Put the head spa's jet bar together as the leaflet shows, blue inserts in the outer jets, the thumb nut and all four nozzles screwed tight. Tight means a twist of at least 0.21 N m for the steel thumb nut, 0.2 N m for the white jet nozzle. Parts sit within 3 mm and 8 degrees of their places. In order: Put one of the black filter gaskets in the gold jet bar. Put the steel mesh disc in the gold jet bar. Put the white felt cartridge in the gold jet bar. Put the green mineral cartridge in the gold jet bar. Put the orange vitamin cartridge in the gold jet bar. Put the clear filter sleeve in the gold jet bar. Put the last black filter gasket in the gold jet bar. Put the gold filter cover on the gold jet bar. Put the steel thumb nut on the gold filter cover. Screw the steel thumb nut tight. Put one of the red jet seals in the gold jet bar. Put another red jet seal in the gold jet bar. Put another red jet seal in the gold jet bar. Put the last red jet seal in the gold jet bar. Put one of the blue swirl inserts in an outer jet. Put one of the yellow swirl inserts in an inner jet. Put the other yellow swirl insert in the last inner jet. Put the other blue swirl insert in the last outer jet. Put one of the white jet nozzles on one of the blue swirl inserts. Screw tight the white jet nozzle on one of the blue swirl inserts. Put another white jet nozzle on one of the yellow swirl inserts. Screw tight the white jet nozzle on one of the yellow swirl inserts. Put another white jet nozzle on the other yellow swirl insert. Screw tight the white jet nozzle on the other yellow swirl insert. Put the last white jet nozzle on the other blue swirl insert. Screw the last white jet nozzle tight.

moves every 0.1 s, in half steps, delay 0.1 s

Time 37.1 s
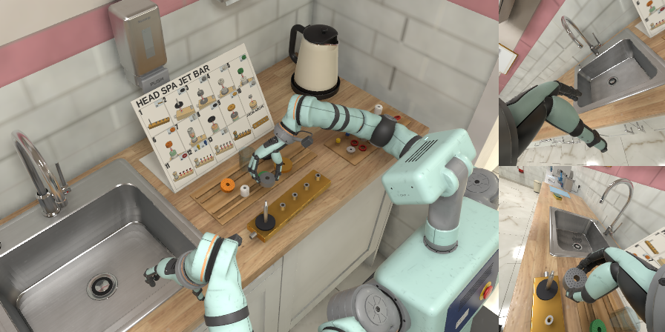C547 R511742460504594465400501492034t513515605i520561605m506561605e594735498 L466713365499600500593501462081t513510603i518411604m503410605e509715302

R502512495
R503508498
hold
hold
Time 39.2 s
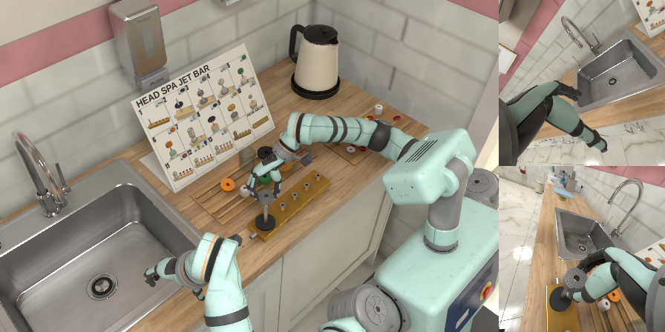C547 R511748449503594465400500492034t513515605i520561605m506561605e592738497 L466713365499600501593501462081t513510603i518411604m503410605e509715302

R502522499e498526497
R502522499
R503524498
R503532498
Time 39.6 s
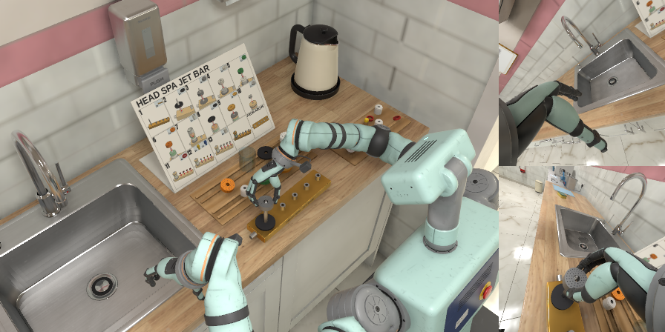C547 R511754449503594465400500492034t513515605i520561605m506561605e592743496 L466713365499600500593501462081t513510603i518411604m503410605e509715302

R502542499
R503550498
R503554496i500493499
R503546498
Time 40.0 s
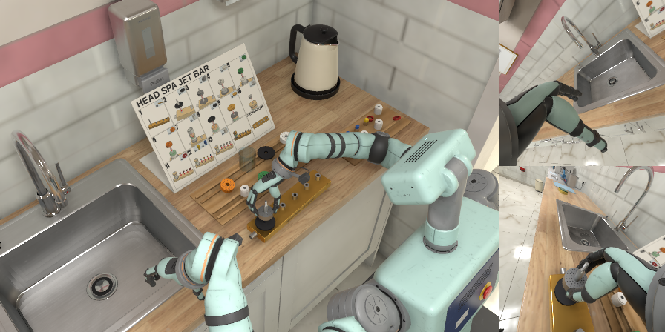C547 R511764449503594465400500492034t513514605i520561605m506561605e594750496 L466713365499600500593501462081t513510603i518411604m503410605e509715302

R502532499
R502516499
hold
hold
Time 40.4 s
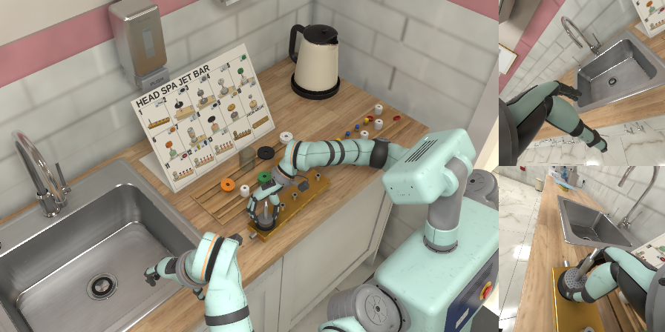C547 R511770449503594465400500492034t512514605i520561605m506561605e595755495 L466713365499600500593501462081t513510603i518411604m503410605e509715302

hold
Rt501509499i500497500m499496499
R502500499t500501500i500500501m500500501
Rt500499500i500501500m500501500
Rt500499500i500502500m500502501
Rt500499500i500503499m500503500
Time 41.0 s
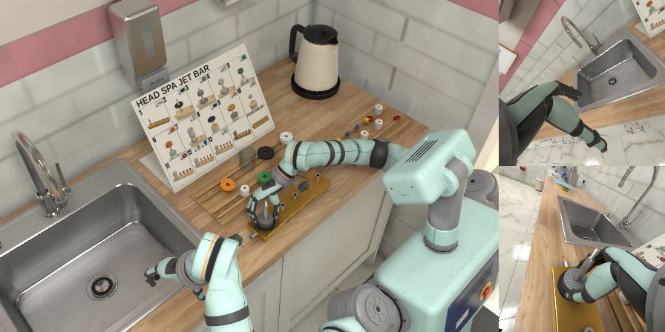C547 R510770449503594465400500492036t512512605i520561606m506561605e595755495 L466713365499600500593501462081t513510603i518411604m503410605e509715302

Rt500498500i500503500m500504501
Rt500493500i500509500m500512501
R503498501t500492500i500509500m500516501
Rt500496500m499517501
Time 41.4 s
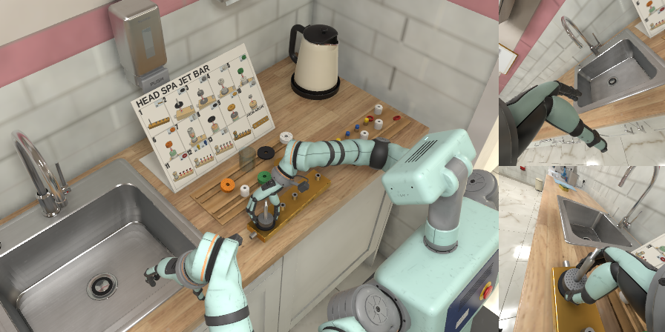C547 R510770449503594465400500492042t512509605i520566606m506562604e595755495 L466713365499600500593501462081t513510603i518411604m503410605e509715302

hold
R502492499m499500500
R504468500m500496500
R505444502t501501500
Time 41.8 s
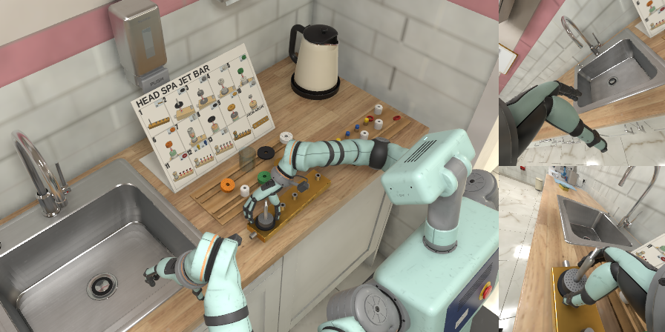C547 R510770449503594465400500492057t512505605i520573605m505577605e595755495 L466713365499600500593501462081t513510603i518411604m503410605e509715302

R504424503
R503414501m500499500
R503412501e484446495
R504420507500502500500
